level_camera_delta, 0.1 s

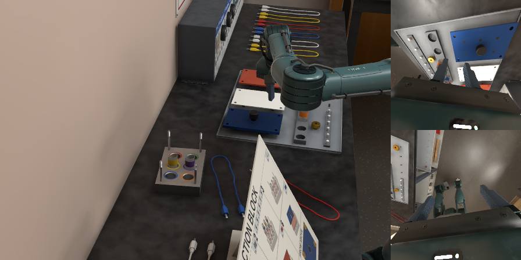R 781 562 1644, 0 100 0, 94 0 35, 110. L 248 773 1435, 14 97 21, -83 0 56, 37. Base. Camera 889, 1 52 85, 100 -2 0

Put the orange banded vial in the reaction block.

R500500500 L549507521498510501500 B500500500
